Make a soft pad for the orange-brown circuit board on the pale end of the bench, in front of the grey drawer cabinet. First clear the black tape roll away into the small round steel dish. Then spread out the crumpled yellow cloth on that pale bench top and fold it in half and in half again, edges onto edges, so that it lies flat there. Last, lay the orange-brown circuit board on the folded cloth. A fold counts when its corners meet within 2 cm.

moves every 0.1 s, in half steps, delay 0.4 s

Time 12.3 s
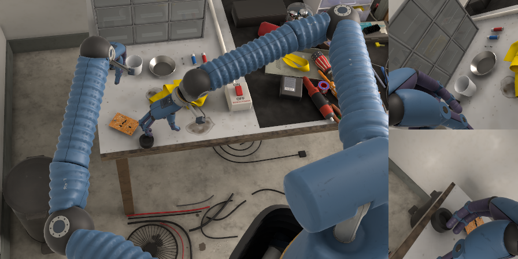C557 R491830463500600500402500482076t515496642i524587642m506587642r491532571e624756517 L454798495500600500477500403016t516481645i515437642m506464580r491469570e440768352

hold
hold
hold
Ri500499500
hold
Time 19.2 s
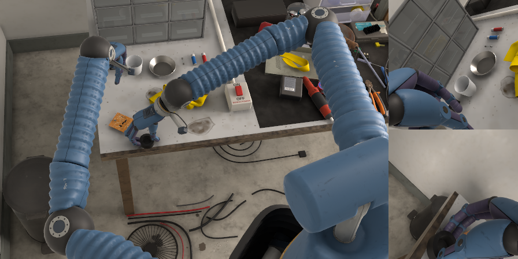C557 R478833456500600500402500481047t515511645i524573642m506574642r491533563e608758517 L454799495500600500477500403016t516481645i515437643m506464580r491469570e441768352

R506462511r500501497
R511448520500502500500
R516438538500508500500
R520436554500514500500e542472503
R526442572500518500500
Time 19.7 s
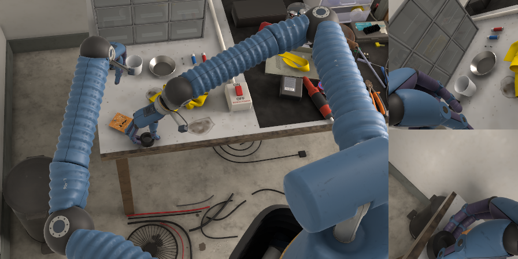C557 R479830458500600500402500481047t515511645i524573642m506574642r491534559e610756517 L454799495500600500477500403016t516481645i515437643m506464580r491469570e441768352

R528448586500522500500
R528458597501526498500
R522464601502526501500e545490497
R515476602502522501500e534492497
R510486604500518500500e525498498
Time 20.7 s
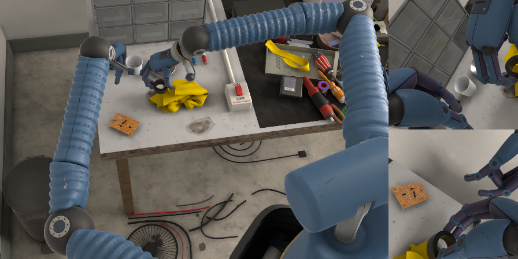C557 R488811504500600499401501515047t515511645i524573642m506574642r491535558e633749517 L454799495500600500477500403016t516481645i515437643m506464580r491469570e441768352

R497528573502508501500
R496538555
R497540538
R497534523
R499522513
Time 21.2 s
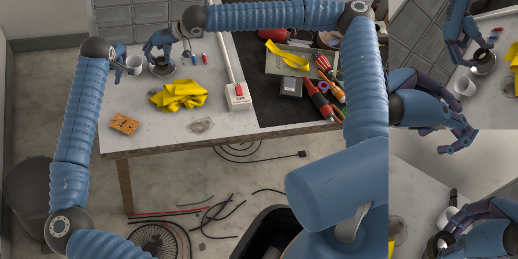C557 R488816526500600500403500523047t515511644i524573642m506574642r490536558e633751517 L454798495500600500477500403016t516481645i515437643m506464580r491469570e440768352

R500510504
hold
hold
R499504497e491498501
R499512497500502500500
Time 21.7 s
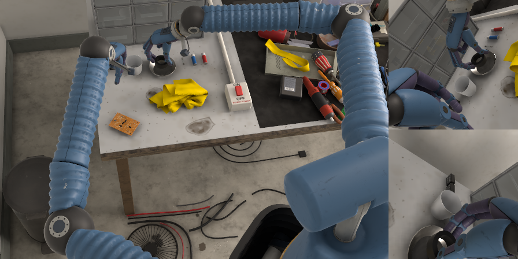C557 R487825533500600500403500524047t515511644i524573642m506574642r490536558e631754517 L454799495500600500477500403016t516481645i515437643m506464580r491469570e440768352

R499516497
R501518498
hold
hold
R501494498
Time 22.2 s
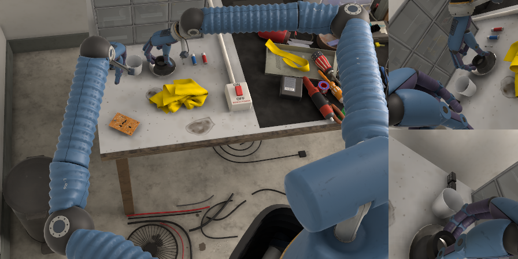C557 R487828533500600500403500525047t515511644i524573642m506574642r490536558e631754517 L454799495500600500477500403016t516481645i515437643m506464580r491469570e440768352

hold
hold
R501498498
R501502498
R501504498
R501506498
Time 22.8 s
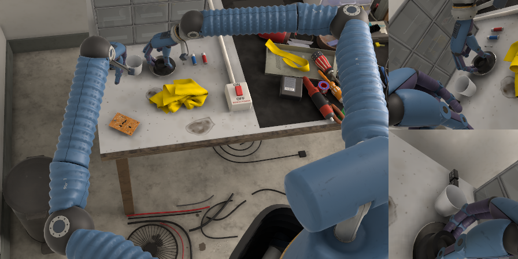C557 R487829533500600500403500525047t515511644i524573642m506574642r490536558e630754517 L454798495500600500477500403016t516481645i515437643m506464580r491469570e440768352

R501506498
R501496498
hold
hold
hold
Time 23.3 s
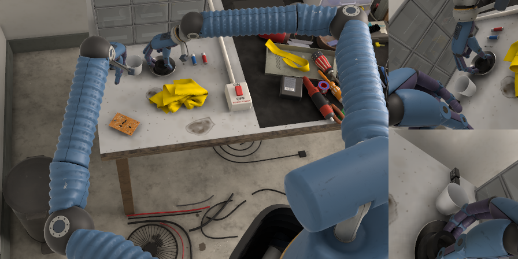C557 R487831534500600500403500525047t516511644i524573642m506573642r490536558e630755517 L454798495500600500477500403016t516481645i515437643m506464580r491469570e440768352

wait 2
Rt501517501m500492498
Rt501508501i499495499m500496499
Rt500499500i500501500m500499500
Rm500501500
R502496496t500499500i500501500
Rt500498500i500501500m500502500
Rt500497500i500502500m500503500
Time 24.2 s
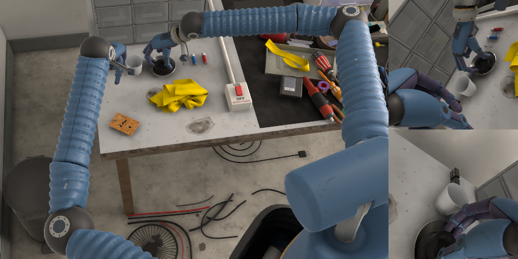C557 R487831534500600500403500525047t516511644i524573642m506574642r490536558e630755517 L454798495500600500477500403016t516481645i515437643m506464580r491469570e440768352

Rt500495499i500503500m500505500
Rt500494499i500503500m500506500
Rt500493499i500503500
Rt500492499i500503500m500506501
Ri500504500
Rt500491498
Rt500490498i501504501m500506502
Ri501505501
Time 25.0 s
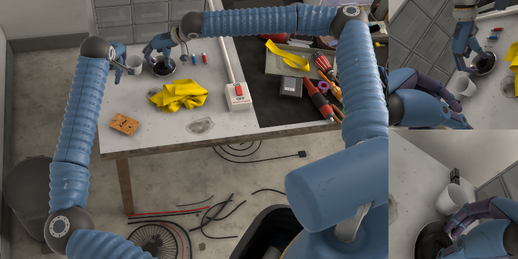C557 R487830533500600500403500525051t516510645i524576642m506577641r490536558e630755517 L454799495500600500477500403016t516481645i515437643m506464580r491469570e440768352

R501494498t500489497m500507502
R501488498
R501476498t500489497i501505500
R501460498t499491498m500505501
R502444494500496500500t499499499i499498500m500499500r501496513 L505498498500498500500
R506438492500492500500t499506501i498496499m500496498r501496512 L511502496500496500500
R513450486501486498500t500521503i498490498m500489497r501498507 L520510498500492500500
R518466479501480498500t500501500i500498500m500497499r500500503 L529516499500488500500
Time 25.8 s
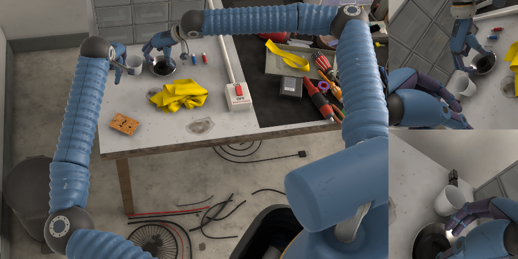C557 R487825534500600500403500524067t516500643i525582642m506583643r490536558e631754517 L454799495500600500477500403016t516482645i515437643m506464580r491469570e441768352

R524480475499472497500t500505501i500497500m500497500r500500501 L539524501500486500500
R529490473500468496500t500491498i501503501m500502501r500499502e516498498 L546528500500482500500
R532498470500464496500e516500498 L550532500500480500500
R533498469500464496500 L550532500502480501500
R533500469500464496500i500501500 L550534500500480500500
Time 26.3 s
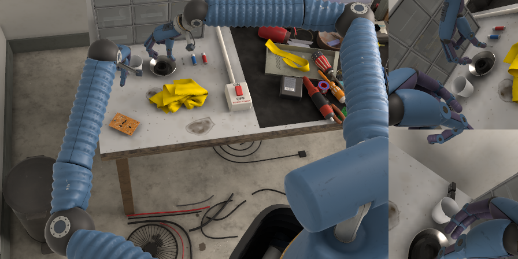C557 R491816530501600500400501510051t515509644i524575642m506577641r491532570e635752517 L459803495500600500485500401016t516481645i515437643m506464580r491469570e441770352

R532500470499464497500 L549532502501480498500
R529500473499466497500 L548528501501482498500
R526500474500470496500 L542526498500484500500
R520498478500476496500 L533518499500488500500
R515498485499484497500 L522512499500492500500e512506514
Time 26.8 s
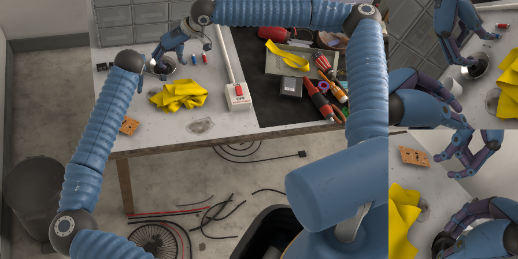C557 R500817522504600502403504474055t515506644i524577642m506577642r492531570e640752516 L473813496500600500505500400016t516481645i515437643m506464580r491469570e443774353

R508496492500492500500 L512506498500496500500e507500509
hold
hold
hold
hold
